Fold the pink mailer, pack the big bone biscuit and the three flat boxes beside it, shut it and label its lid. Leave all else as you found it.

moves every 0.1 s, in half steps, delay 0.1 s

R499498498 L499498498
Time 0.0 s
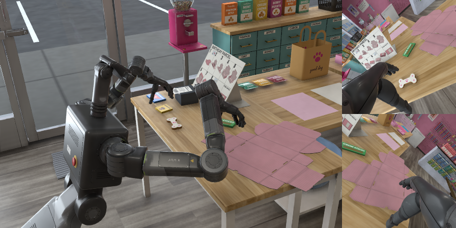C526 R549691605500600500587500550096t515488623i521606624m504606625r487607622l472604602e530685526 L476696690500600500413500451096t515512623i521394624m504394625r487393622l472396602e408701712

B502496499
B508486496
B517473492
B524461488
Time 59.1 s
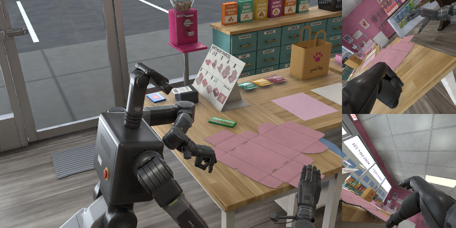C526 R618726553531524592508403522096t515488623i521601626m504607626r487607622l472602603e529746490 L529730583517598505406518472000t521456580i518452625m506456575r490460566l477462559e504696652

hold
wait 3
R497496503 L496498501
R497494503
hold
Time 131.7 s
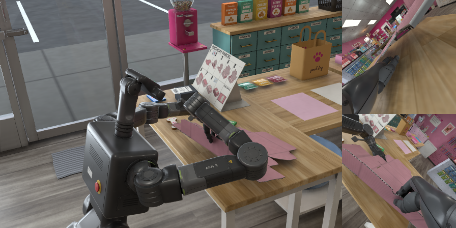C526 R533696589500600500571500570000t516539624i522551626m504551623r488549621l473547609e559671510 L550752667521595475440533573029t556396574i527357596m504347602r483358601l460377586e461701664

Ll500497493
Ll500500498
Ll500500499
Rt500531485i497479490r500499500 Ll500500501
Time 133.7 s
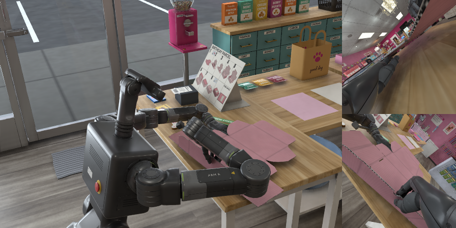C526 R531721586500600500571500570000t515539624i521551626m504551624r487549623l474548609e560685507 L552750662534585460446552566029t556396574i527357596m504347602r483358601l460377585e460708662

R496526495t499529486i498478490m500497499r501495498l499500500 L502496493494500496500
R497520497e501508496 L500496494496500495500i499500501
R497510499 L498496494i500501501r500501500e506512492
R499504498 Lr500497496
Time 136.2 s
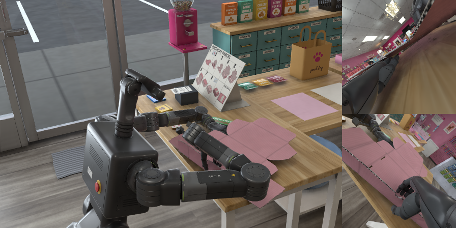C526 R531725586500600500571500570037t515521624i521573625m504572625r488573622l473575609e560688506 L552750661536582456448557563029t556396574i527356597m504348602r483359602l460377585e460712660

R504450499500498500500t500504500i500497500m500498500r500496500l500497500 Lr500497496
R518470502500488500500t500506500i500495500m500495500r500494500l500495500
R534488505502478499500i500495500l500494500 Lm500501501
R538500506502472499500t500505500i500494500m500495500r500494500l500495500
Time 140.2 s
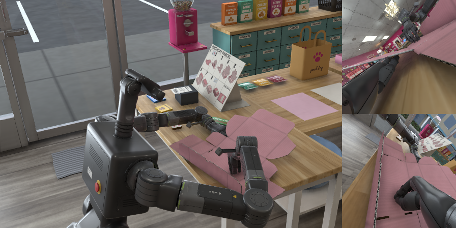C526 R555736588500600502481498598000t514547622i521551626m505551625r488551621l472553609e559700487 L552751661537582457448557564029t556396574i526358598m504346602r483358601l460377585e460712660

hold
R496518495 Lt499499499i500497497
L505490496497496503500t499499499
R497518492 L516486492497492510500
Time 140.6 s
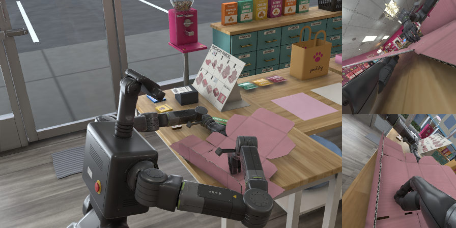C526 R555736588500600502482498598000t514547622i521551626m505551625r488551621l472553609e559700487 L552751661537582457448557564028t555396574i526358597m504346602r483358601l460377585e460712660

R497518492 L524482490498490511500
L528482488500490513500i501498498
L526484489500488513500i500500501
R496518495 L526484489498488513500t499498497
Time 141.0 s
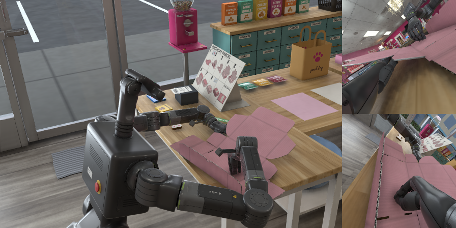C526 R555737588500600502482498598000t513547622i521550625m505551625r488551621l472553609e559700487 L556749660533584458440554560030t555397576i526356595m504346602r483358601l460377585e462710660

R492520496 L516480490493494511500t499498497i500501502
L505470490487502506500t500498496
L494464489484506508500t499498496r500501500
L489464487481508513500t499498496r500497496
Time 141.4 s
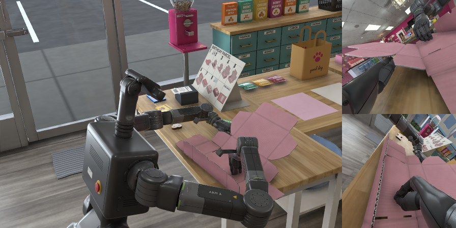C526 R555737587500600502482499598000t513546622i521549625m505551625r488551621l472553609e559700487 L560746659529585455435552555031t556397576i527356596m504346602r483358601l460377585e466708659

L485460486481506517500
Rm500492496 L483458487482506521500t499497496
L479456488480506522500t498496495
L476454487478506522500t498496494
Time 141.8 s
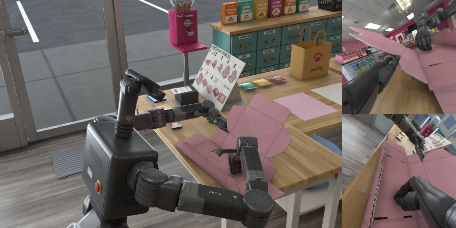C526 R555736588501600502482498598000t513546622i521549625m505550624r488551621l472553609e559700487 L557740656518581445432551553033t558399577i527356596m504346602r483358602l460377585e470705657

L469456483478506522500t495495493
R492528494 L466456480480506522500t497495493
R489526493 L466458476484506520500t497495493e479490518
R489526493m500493496 L469460477485506518500t499495492
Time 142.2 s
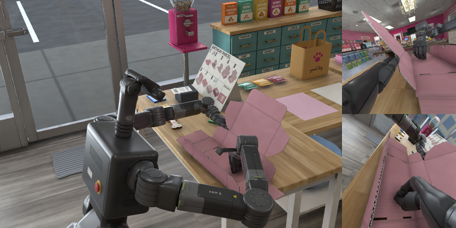C526 R556735588501600502482498598000t513546623i521547624m505550624r488551621l472553609e559699487 L551734652503576435427546550031t552397577i527356596m504346602r483358601l460377585e468704659

R491526493 L469460477489504517500
R492528494 L467464478489504517500t505497491
R492528494 L468466479490504514500t508498491
R494528494 L468470479492504513500
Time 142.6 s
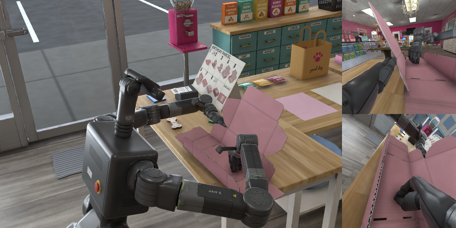C526 R555733588500600502482498598000t512546622i521547624m504550624r488551621l472553609e559698487 L543728647491571430423539550027t544393575i527356596m504346602r483358601l460377585e462703663

R495526493 L473474482493504511500t513500493
R495526493 L478480486494504508500t515501494
R495526493 L488486489t517502494
R497526492 Lt517503495
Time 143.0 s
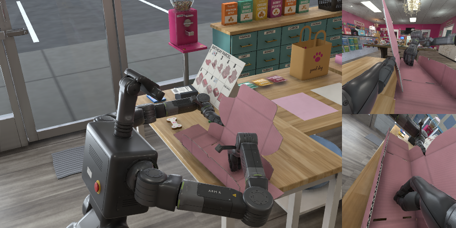C526 R555732588500600502481498598000t512546622i521546624m504550624r488551621l472553609e559698487 L537725644482566427421534551025t543392572i527356596m504346602r483358601l460377585e457703665

R498524494 Lt517504495
R498522494 Lt519505496r500501500
L499494498t517505496r499497496
Lt505503502
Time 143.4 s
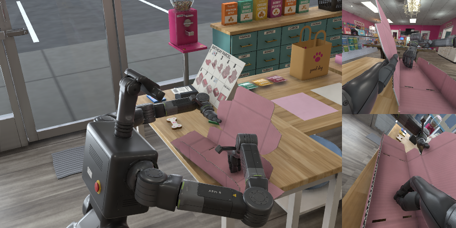C526 R554735587500600500481500598000t513547622i521550625m504551624r488551621l472553609e559699487 L537723643482565426421535550028t559395568i525356596m504346602r483359602l460377585e456703666

R497502497 Li503500500
R499508496 Lt499501504
R499512498 L499502498500500500500t498501503i504500500r500497496
R499512498 Lt498501504i504500500
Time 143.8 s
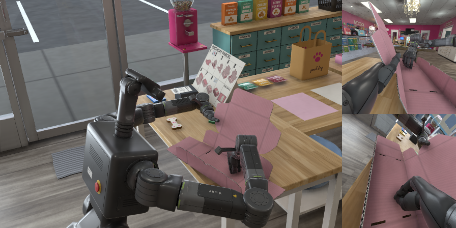C526 R554735587500600501481499598000t513548622i521550625m504551624r488551621l472553609e559699487 L537723643482566427421535550031t564398570i524357597m504346602r482358601l460377585e456703666

R499512498 Lt497501504i505500500
R499512496 Lt496500503
R499514496 Lt496499502
R499514496 Lt496499501i505500499
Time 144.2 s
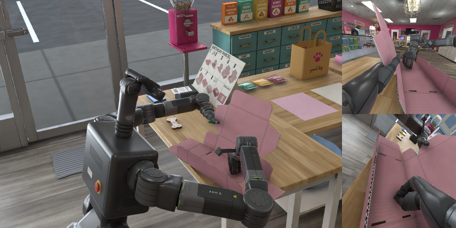C526 R555736587500600501481499598000t513548622i521549625m504551625r488551621l472553609e559700487 L537724643482565427420534550033t562399575i526357597m504346602r483358601l460377585e456703666

R497514497 Lt497499500
R497514497 Lt494497500
R496516495 Lt492496499
R498516494 Lt492496499i504501500
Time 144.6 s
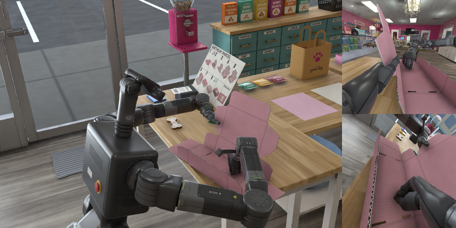C526 R555737588500600501482499598000t513548622i521549625m504551625r488551621l472553609e559700487 L537724643482565426420534550032t559398576i527357597m504346602r483358601l460377585e456703666

R498518494 Lt493497499i503501501
Lt493497499
hold
Lt494498500i503501501
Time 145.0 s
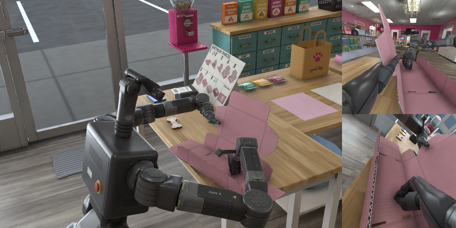C526 R555737588500600502482498598000t513548622i521549625m504551625r488551621l472553609e559700487 L537724643482565426420534550029t555396574i527357597m504346602r483358601l460377585e456703666

R498520494 Li503500501
hold
R498522494 Lt494498500i503499500
Lt496499499i502501500
Lt497499499i502502502
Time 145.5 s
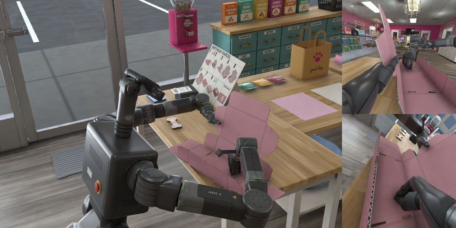C526 R555737588500600502482498598000t512547622i521548625m504551625r488551621l472553609e559700487 L537724643482565426420534550029t554396575i527357597m504346602r483358601l460377585e456703666

Li502500499
Lt501500500i502498497
hold
Li502498496
Li502498496
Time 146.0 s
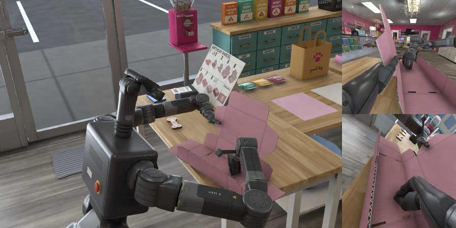C526 R555737588500600502482498598000t512547622i521548625m504551625r488551621l472553609e559700487 L537724643482565426421535550029t554396574i527358599m504346602r483358601l460377585e456703666

Li502498496
Li502498495
hold
L498504501503502497500
L494516506504502492500i501499496
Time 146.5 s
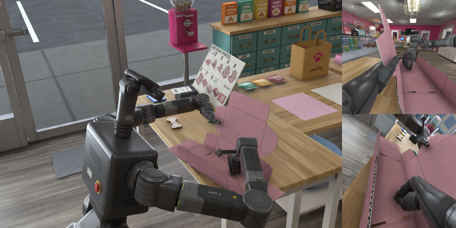C526 R555737588500600502482498598000t512547622i521548625m504551625r488551621l472553609e559700487 L537724643482565426421535550030t555396574i527356595m504346602r483358601l460377585e456703666

L491528510504502488500i501500499e494508502
L489536512507504483500i501501501
R498520494 L489542510508504480500
R498522494 L490540508508504480500i501502504
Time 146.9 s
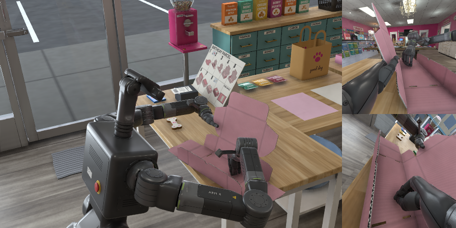C526 R555738588500600502482498598000t512548622i521548625m504551625r488551621l472553609e559701487 L535731645488569429425540553030t553395574i527355592m504346602r483358601l460377585e454705666

L491530505507502483500t502500501i501502504
L493522505507502483500i501502504
L494514502508504480500i502503504
L496506499508504480500t501500500i502503504
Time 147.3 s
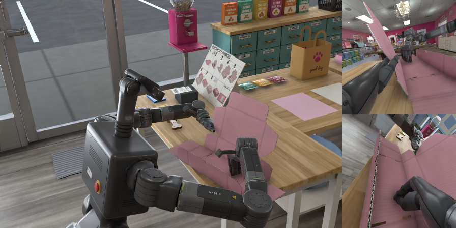C526 R555738588500600502482498598000t512547622i521548625m504551625r488551621l472553609e559701487 L534737647496574432431547555031t555396574i526355594m504346602r483358601l460377585e452709666

L492500496509504482500i503503504
L492498494511504483500i503503504
L491494493512502485500
L490494489512502485500i503503504e474494511
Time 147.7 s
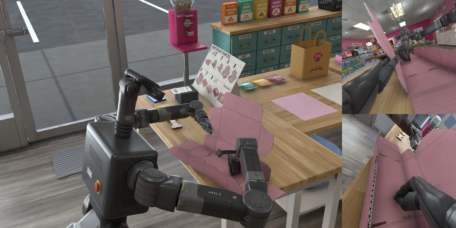C526 R555738588500600502482498598000t512547622i521548625m504551625r488551621l472553609e559701487 L533737647504578438439551560030t556396574i526355595m504346602r483358601l460377585e448710667

L490496489511502488500
L490496491507502489500i504503504
L493498492504502494500
Li504503503
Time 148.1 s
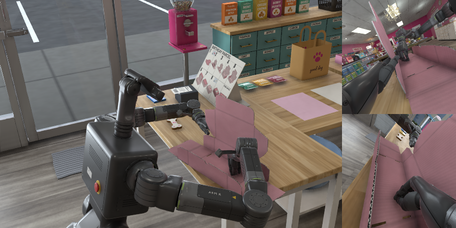C526 R555738588500600502482498598000t512547622i521548625m504551624r488551621l472553609e559701487 L532736646510581442443552563030t556396574i526356597m504346602r483358601l460377585e443709668

L499498496502502499500i503504504
hold
Li503503502
L499500498
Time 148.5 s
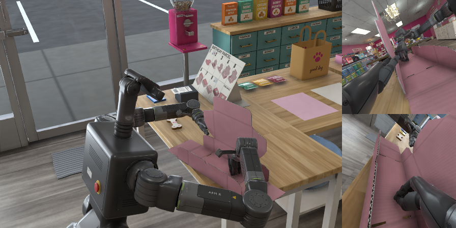C526 R555738588500600502482498598000t512548622i521548625m504551625r488551621l472553609e559701487 L532736645510581442443552564029t556396574i527357598m504346602r483358601l460377585e442709669

hold
Li503503503
Li502503504r500501500
Lr500497496
L500500500497500503500i502503503
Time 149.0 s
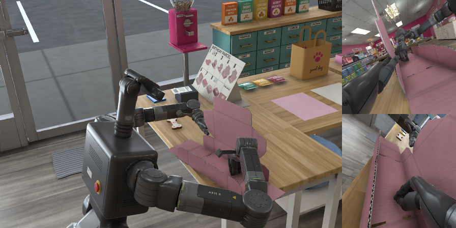C526 R555738588500600502482498598000t512548622i521548625m504551625r488551621l472553609e559701487 L532736645510581442443552564029t556396574i527357598m504346602r483360603l460377585e443709668

L503502501494500508500i502501502
L507502502493500511500i502500501
L510502503492500513500i502500500
L510504505490500514500i501504503
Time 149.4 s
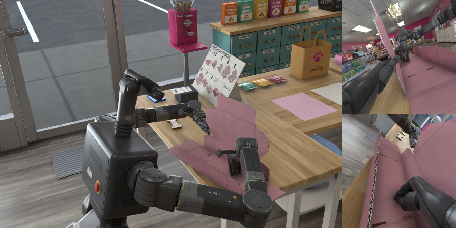C526 R555738588500600502482498598000t512547622i521548625m504551624r488551621l472553609e559701487 L532737646506579439440552561029t556396574i527357598m504346602r483358601l460377585e445709668

L513506508490498514500i501501500
L515508512493498515500i501499497
L513510514495498516500i502496495
L517516518501494515500i501496494
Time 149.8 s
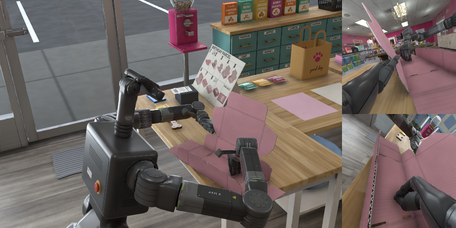C526 R555738588500600502482498598000t512548622i521548625m504551624r488551621l472553609e559701487 L535738648498574433433549556028t556396574i527360602m504346602r483358601l460377585e451710666

L520520521506492511500i501497494
L519516525508490504500i500497494
L514514529509490497500i499499498
L511512532510488492500i499499499
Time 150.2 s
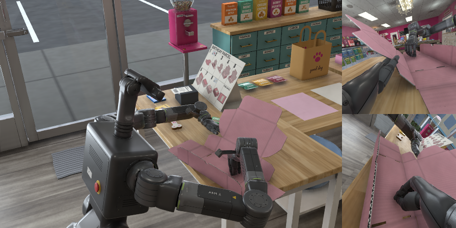C526 R555738588500600502482498598000t512548622i521548625m504551625r488551621l472553609e559701487 L539742653498576435427543553029t556396574i528357596m504346602r483358601l460377585e457709663

L510510530509488490500
L514506527509488489500
L513504519509490490500
L508500510506494494500
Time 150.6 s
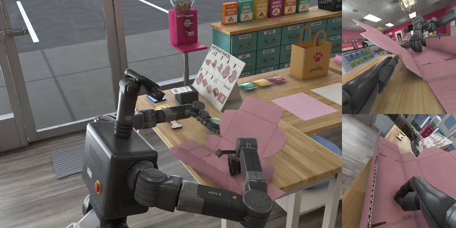C526 R555738588500600502482498598000t512548622i521548625m504551624r488551621l472553609e559701487 L542745660508580440426545550029t556396574i527357597m504346602r483358601l460377585e457709663

hold
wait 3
L501500497
hold
L501500497
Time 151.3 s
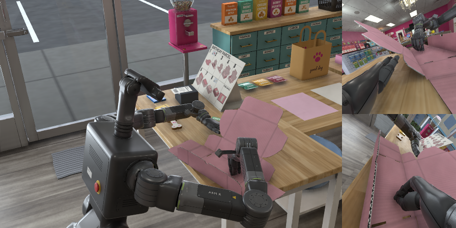C526 R555738588500600502482498598000t512548622i521548625m504551625r488551621l472553609e559701487 L542745661511581442426546550029t556396574i527357597m504346602r483358601l460377585e456709664

hold
hold
R498504494 L504498499501498497500
R500488494 L509496501502496495500
R499478492502496499500 L513494502504494494500
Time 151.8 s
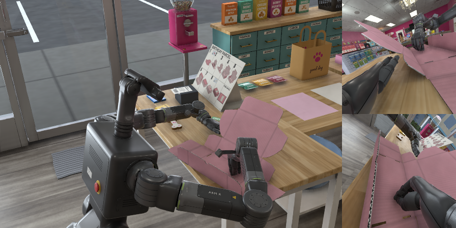C526 R555738588500600501482499598000t512548622i521549625m504551625r488551621l472553609e559701487 L543745661512581442426546549029t556396574i527357597m504346602r483358601l460377585e457709664

R502472489506492500500 L515490501504494492500e504492501
R507482477510490503500 L516490497504496492500
R513492464512488504500 L517490494504496494500
R518498449512486504500 L521492486502498495500
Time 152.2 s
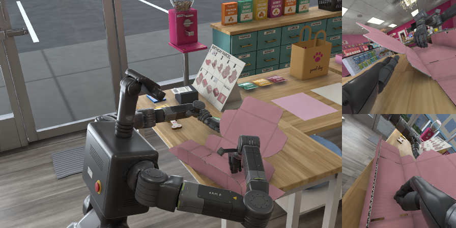C526 R555734585499600504477496597000t513548622i521549625m504551625r488551621l472553609e559700484 L546744661517582445427548548029t556396574i527357597m504346602r483358601l460377585e456708664

R521496440512484504500 L524490483501500496500
R525496432512484504500 L523490481499502496500
R526496430515484506500 L521490480
R523498431513486506500e479504444 L519490481501502497500
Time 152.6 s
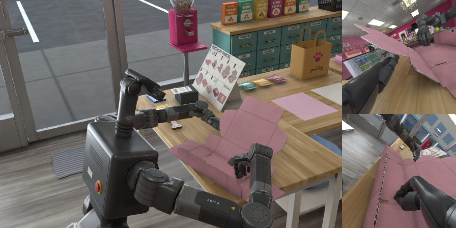C526 R560733574495599513467486593000t513548622i521549625m504551625r488551621l472553609e555702472 L552742659520581445428550548029t556396574i527357597m504346602r483358601l460377585e459708662

R521500433512486504500 L519490481501504497500
R520504442511486502500 L518488483
R517510452510488503500 L516488484499502498500
R513514464508492504500 L511488488
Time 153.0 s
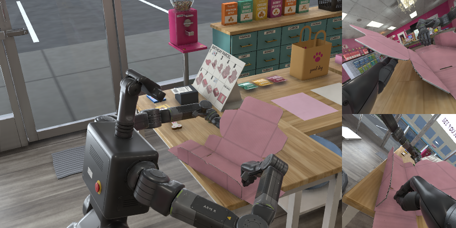C526 R565733561491597522458476588000t513548622i521549625m504551625r488551621l472553609e551703461 L556740655520581445430551550029t556396574i527357597m504346602r483358601l460377585e464707660

R506516475503494503500 L507490491499502498500
R504510486501496502500 L502494495
hold
R498500501500500500500
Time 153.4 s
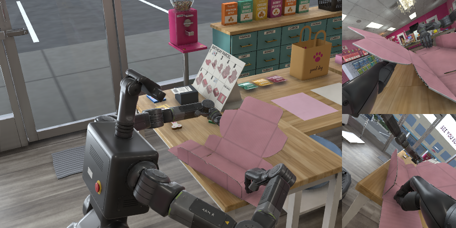C526 R567736555488596525455472585000t513548622i521549625m504551625r488551621l472553609e549705458 L558738653520581445431552551029t556396574i527357597m504346602r483358601l460377585e466707659

hold
hold
L497498499
hold
R496498501 L496498499
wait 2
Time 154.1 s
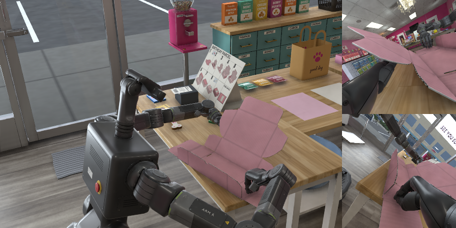C526 R567736555487596525455472585000t513548622i521549625m504551625r488551621l472553609e549705458 L558739653520581445431552550029t556396574i527357597m504346602r483358601l460377585e466707659

hold
R498502501
R497506503
R497512503
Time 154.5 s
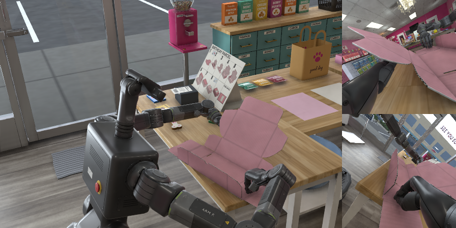C526 R567737556487596525455472585000t513548622i521549625m504551625r488551621l472553609e549705458 L558739653520581445431552550029t556396574i527357597m504346602r483358601l460377585e465707660

R497512503
R497512503
R497516503
R497520503
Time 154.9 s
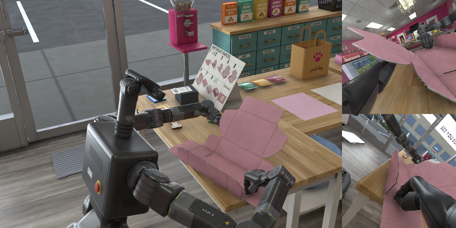C526 R567738556488596525455472585000t513548622i521549625m504551625r488551621l472553609e549706459 L558739653520581445431552551029t556396574i527357597m504346602r483358601l460377585e466707659

R497524503
R495524504
R495526504
hold
hold
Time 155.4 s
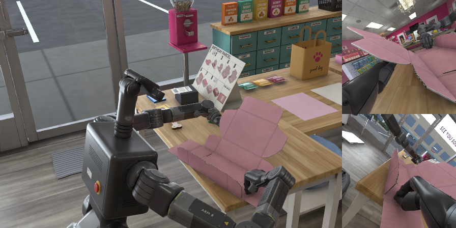C526 R567738556487596526455471585000t513548622i521549625m504551624r488551621l472553609e549706459 L558739653520581445431552550029t556396574i527357597m504346602r483358601l460377585e466707659

L493486498496502506500
L485476494489504512500
L479472488486504515500
L473474482484506516500
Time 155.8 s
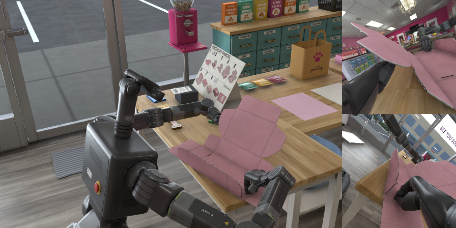C526 R567738556487596526455471585000t513548622i521549625m504551624r488551621l472553609e549706459 L556736652515579441429550549029t555396574i527357597m504346602r483358601l460377585e466706659

L469474479485506518500
L469472479486506520500e483490512
L465472478486506520500
L462472477488508519500
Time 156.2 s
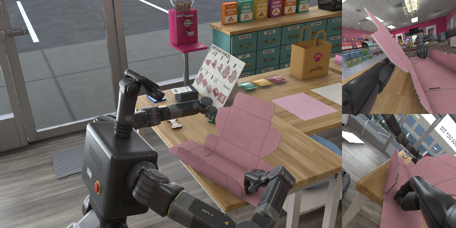C526 R567738556487596526455471585000t513548622i521549625m504551624r488551621l472553609e549706459 L549731647502574432424545547029t555396574i527357597m504346602r483358601l460377585e463705662

L459476474489508518500r500501500
L459476472491506518500t502501500r499497496
L459480472494506519500
L461482473494506519500e471492514
